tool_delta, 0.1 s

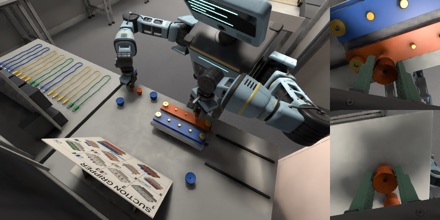R -188 703 660, 0 100 0, 41 0 91, 32. L 172 575 391, 0 100 0, -49 0 87, 32. Base. Camera 729, 3 82 58, 100 -3 0

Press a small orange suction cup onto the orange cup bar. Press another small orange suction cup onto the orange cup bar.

R500500500500500500491 L498500515500500500491 B500500500
